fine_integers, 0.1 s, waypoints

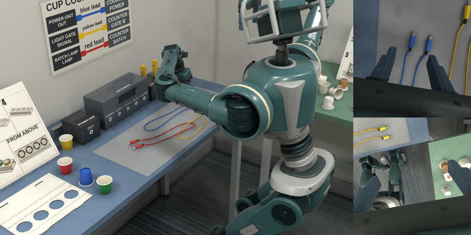R 329 -351 355, 0 0 -100, 0 -100 0, 110. L 512 -135 81, -3 -33 -94, -99 10 0, 51. Base. Camera -502 1324 940, 51 -71 -49, -82 -58 -2
32862,-35063,35461,31413,-12,-2,11000,51229,-13453,8147,19243,-21324,3290,5076,0,0,0

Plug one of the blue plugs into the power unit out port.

32866,-35054,35460,31413,-12,-2,11000,51234,-13767,6984,19204,-21253,3361,2776,-90,27,8
